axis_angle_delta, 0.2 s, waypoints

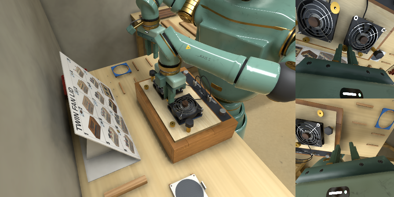R 370 -206 204, 0 0 -100, 5 -100 0, 28. L 483 -5 168, 0 0 -100, 23 97 0, 17. Base. Camera 843 323 660, -44 -55 -71, -74 67 -6

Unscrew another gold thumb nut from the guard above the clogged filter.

right position: 0.0 0.0 0.0
left position: 0.1 0.0 0.0; rotation: 0.00 0.00 1.00 27.0; gripper: 0.0
base: 0.0 0.0 0.0
